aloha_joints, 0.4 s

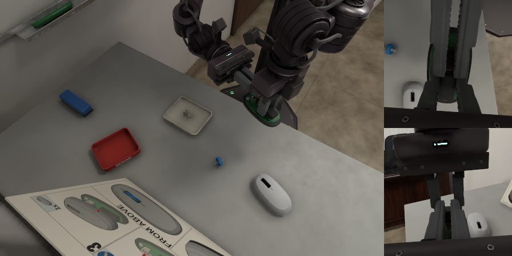R joints 1 7 -28 71 -53 19 -13, 379 132 174, 20 98 -1, 98 -20 0, 7. L joints -11 -4 -1 109 -27 -99 -74, 386 170 146, 0 0 -100, -98 20 0, 21. Torso joints 872. Camera 749 275 595, -38 -37 -85, -68 73 -1
[-0.193, -0.064, -0.022, 1.900, -0.472, -1.723, -1.300, 0.19, 0.017, 0.124, -0.497, 1.235, -0.927, 0.323, -0.228, 0.06, 0.872]

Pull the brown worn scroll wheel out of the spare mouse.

[-0.195, -0.052, -0.028, 1.880, -0.471, -1.699, -1.291, 0.00, 0.017, 0.124, -0.497, 1.235, -0.927, 0.323, -0.228, 0.00, 0.872]
